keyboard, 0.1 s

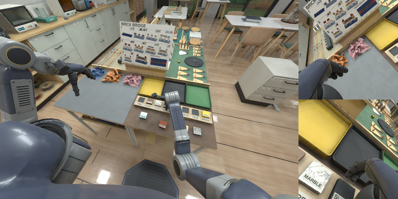R 136 602 437, 1 100 0, 27 0 96, 70, tips 15 3 124, 24 88 125, 6 88 125, -10 40 64, -21 39 59. L -306 330 353, 0 100 0, -26 0 -97, 96, tips 15 12 123, 21 -106 124, 4 -106 125, -13 -107 122, -28 -104 102. Base. Head 15 51. Camera 648, 0 78 62, 100 0 0

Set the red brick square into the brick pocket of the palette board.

R> a2 r10 s9 e1 x3
